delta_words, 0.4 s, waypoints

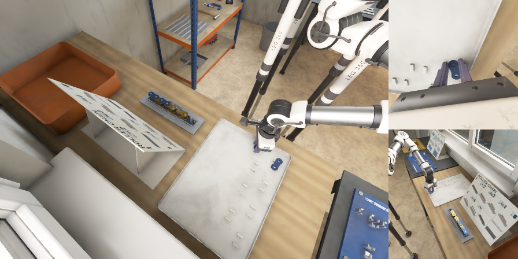R 251 657 312, 0 100 0, 14 0 99, 25. Base. Camera 1473, 0 86 51, 100 0 0

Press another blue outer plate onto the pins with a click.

R left 1 up 12 close 25 B500500500
